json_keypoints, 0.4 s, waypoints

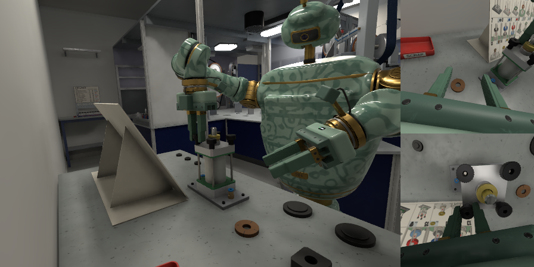R 527 -119 1012, 1 0 -100, -5 100 0, 22. L 533 111 985, 60 -67 -44, -74 -67 0, 57. Base. Camera 893 317 1125, -64 -74 -18, -75 66 -5
{"right": {"points": [525.7, -118.8, 1132.4, 527.9, -139.7, 1012.4, 525.8, -97.7, 1012.5]}, "left": {"points": [460.3, 191.3, 1037.5, 504.1, 85.4, 985.2, 561.0, 136.6, 985.2]}, "base": [0.0, 0.0, 0.000]}

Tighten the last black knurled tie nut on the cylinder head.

{"right": {"points": [525.6, -118.8, 1132.9, 518.9, -125.1, 1012.8, 534.3, -112.2, 1012.9]}, "left": {"points": [460.1, 191.2, 1037.6, 503.9, 85.3, 985.3, 560.8, 136.5, 985.3]}}
